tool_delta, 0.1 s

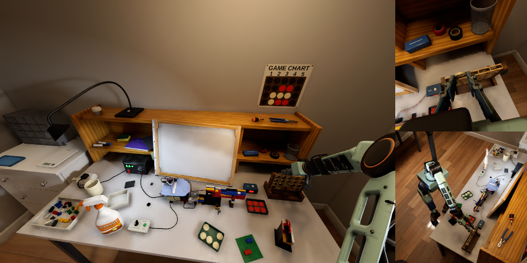R 537 606 555, 7 80 59, 99 0 -11, 31. Base. Head 22 30. Camera 826, 0 50 87, 100 0 0

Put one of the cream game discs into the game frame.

R497500504500500500491 B500500500
